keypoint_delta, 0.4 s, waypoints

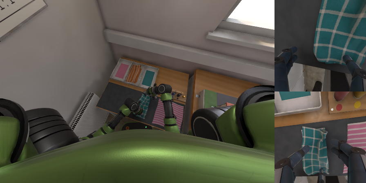R 113 794 301, -5 100 2, 94 6 -34, 53, tips 0 -35 146, 12 34 147, -12 34 147. L -20 848 168, -19 98 7, 92 20 -33, 118, tips 0 68 145, 12 -67 147, -12 -67 147. Base. Head -3 66. Camera 877, 0 91 41, 100 0 0

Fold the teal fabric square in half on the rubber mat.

R500500500496500502505500499t500500500i500500500m500500500 L510500496503502499496499502t500500501i500500500m500500500 B500500500 E500499
